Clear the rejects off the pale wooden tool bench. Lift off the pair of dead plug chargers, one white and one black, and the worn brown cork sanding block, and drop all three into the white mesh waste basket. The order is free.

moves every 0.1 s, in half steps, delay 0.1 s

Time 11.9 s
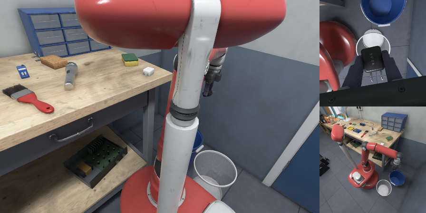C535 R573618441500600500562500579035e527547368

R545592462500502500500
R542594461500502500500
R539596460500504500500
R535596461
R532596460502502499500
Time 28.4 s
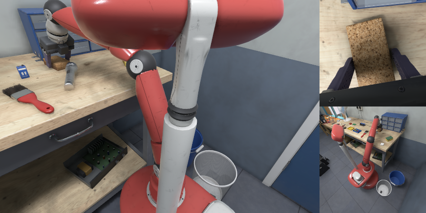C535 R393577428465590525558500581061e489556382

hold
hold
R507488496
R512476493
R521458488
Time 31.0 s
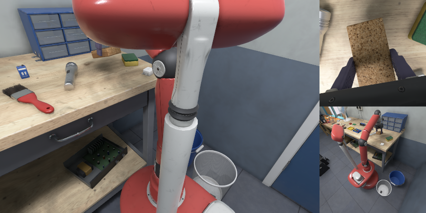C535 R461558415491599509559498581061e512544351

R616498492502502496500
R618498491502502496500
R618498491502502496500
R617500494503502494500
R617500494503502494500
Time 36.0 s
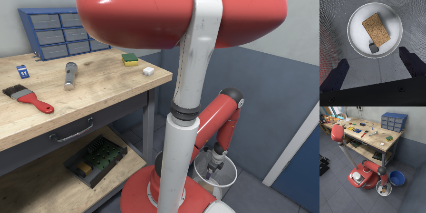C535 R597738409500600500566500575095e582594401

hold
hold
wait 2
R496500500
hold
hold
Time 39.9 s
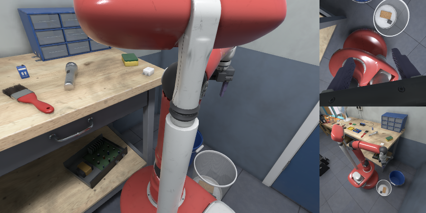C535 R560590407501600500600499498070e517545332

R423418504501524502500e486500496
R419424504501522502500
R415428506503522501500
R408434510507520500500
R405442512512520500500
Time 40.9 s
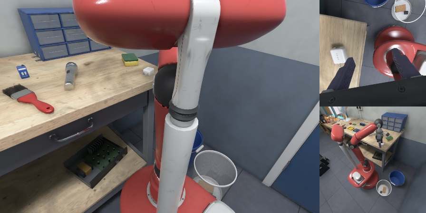C535 R511558412500599512592505460070e513545332

R411498518497510506500
R432500515496508505500
R455500510
R480500505499502503500
hold
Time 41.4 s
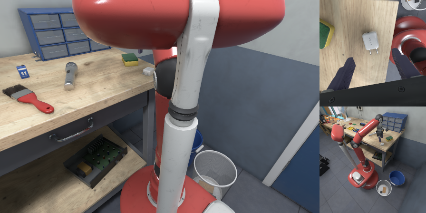C535 R492557415497599510588507454070e513544338

R501500502
hold
R502502503
R507514512497500499500
R509530520494500497500
R511550522491498496500
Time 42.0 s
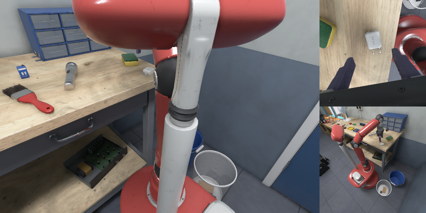C535 R492559417497600508588507453070e513544340

R507566517491498496500
R507564508492500498500
R504554502494500497500
R502540499496500498500
R502528499e491502493
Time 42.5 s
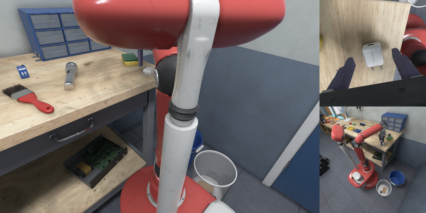C535 R493575420500600501589500454070e513544339

R502512499
hold
hold
R503500501498500501460
R503500501498500501460
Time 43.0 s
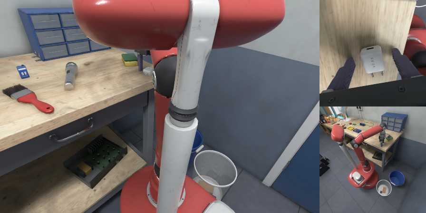C535 R493577419500600501589500454068e512545338

R501500502500500500462
hold
hold
hold
R502496499
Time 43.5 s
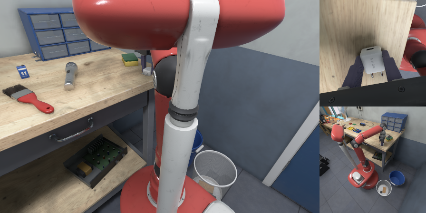C535 R493578420500600500589500454035e512545339

R503482501503500501500
R501464502505500501500
R499440503512500505500
R500422504515500505500
R502424503515500505500
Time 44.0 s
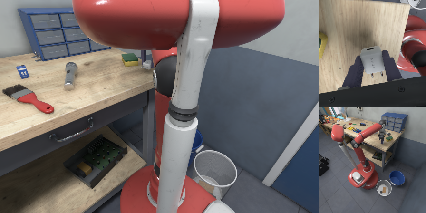C535 R493566420498600508589506454035e513544339

R502442503512500505500
R501468502508500505500
R501488502
hold
hold
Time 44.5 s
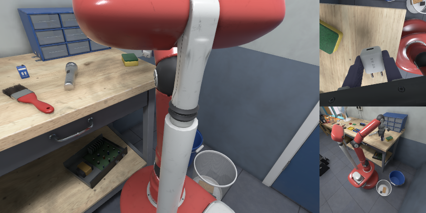C535 R493557421495599514588511454035e513544340

hold
hold
R503500501
R503502501
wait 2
R503498501
hold
R511498498
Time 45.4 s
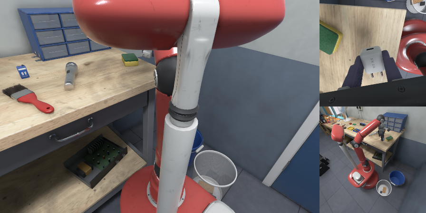C535 R493558421495599514588511454035e513544340

R527500491501500497500
R552500481
R575500474500500496500
R596504469497500495500
R606512467493502492500
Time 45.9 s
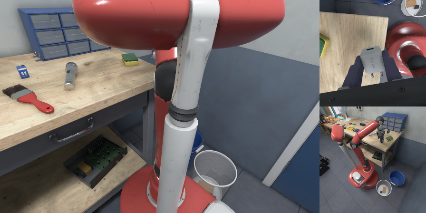C535 R509558415498599514589508455035e513545333

R607520469491502493500e493502481
R607532472488500495500e495502491
R604544476486500496500e501500497
R600552480486500499500e505498504
R595560483488500500500
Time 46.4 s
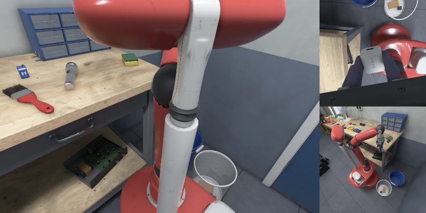C535 R539569407500600502589501454035e512545331

R591568488493500500500
R584574492
R579578495
R573584498
R570588500
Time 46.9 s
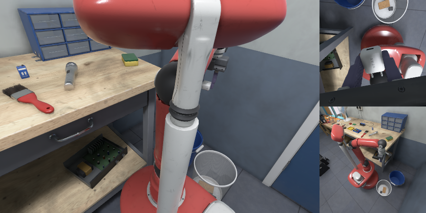C535 R560591405500600500589500454035e514545332

R566592501
R561594501
R558596503
R554598505
R548600506
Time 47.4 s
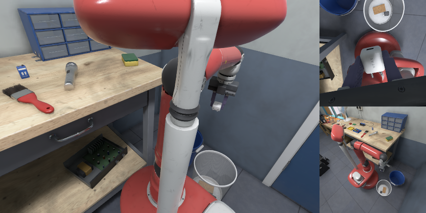C535 R575614405500600500589500454035e518544340

R546602507
R544604507
R539604507
R535604507
R533606508
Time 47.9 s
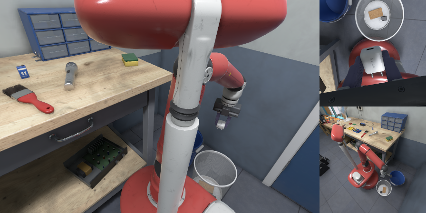C535 R586642407500600500589500454035e527545356

R530608508
R527608507e552522572
R525610506
R523610507
R517610509
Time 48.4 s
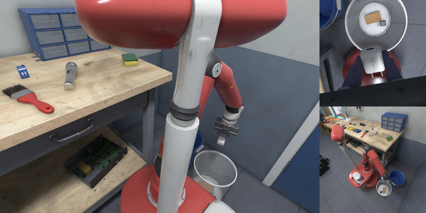C535 R594672408500600500589500454035e541551376

R513610506
R512610505
R509610504
R506610503
R504610502
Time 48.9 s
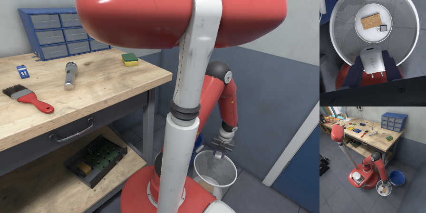C535 R597702409500600500589500454035e559566392

R501610502
R498610501
R498606501
R498594501
R498574501
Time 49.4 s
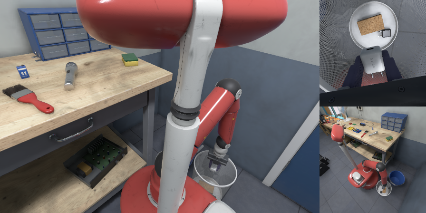C535 R597730409500600500589500454035e578587400

R500552500
R500530500500500500534
hold
hold
hold
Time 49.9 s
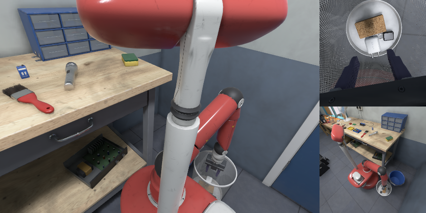C535 R597738410500600500589500454067e582594401

hold
hold
hold
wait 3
R497498499
hold
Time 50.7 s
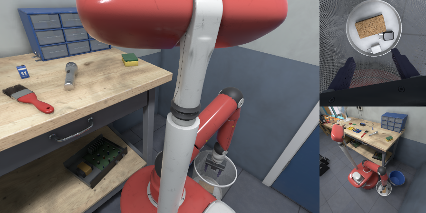C535 R597738409500600500589500454069e582594401

hold
hold
R499484498500500500540
R499464498500500500540
R500438500502500499536
R501420502
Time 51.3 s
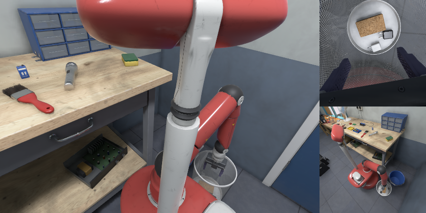C535 R597731409500600500589500454103e578587399

R500406500
R500400500
R498396501
R498398501
R499408498
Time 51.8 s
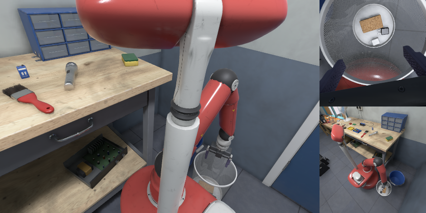C535 R597705409500600501589500454110e562567392

R500422500
R500442500
R500460500
R500480500
R500492500
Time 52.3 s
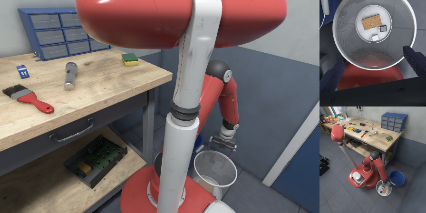C535 R597691409500600501589500454110e553560386

hold
hold
hold
hold
hold
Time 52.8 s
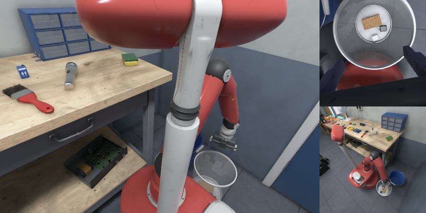C535 R597691409500600501589500454110e553560387

hold
hold
hold
hold
hold
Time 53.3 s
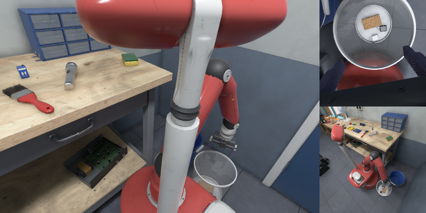C535 R597691409500600501589500454110e553560387

done
